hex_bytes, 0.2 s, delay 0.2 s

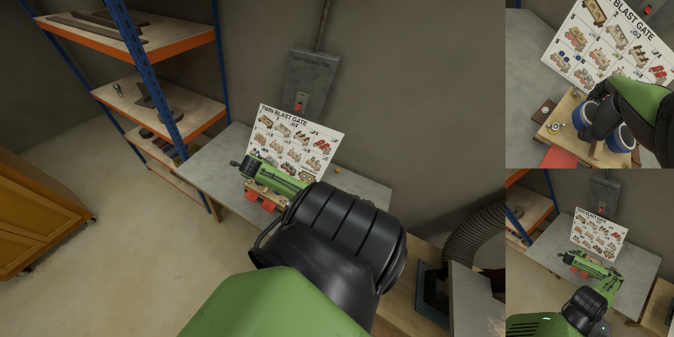R 43 639 454, 2 100 -1, 54 0 84, 55, tips 14 12 124, 24 81 126, 6 82 125, -10 43 56. Base. Head -49 52. Camera 739, 0 78 62, 100 0 0

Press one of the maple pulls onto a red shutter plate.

80080080080080080052F8008008008008008008008008008017F9825800800800800800
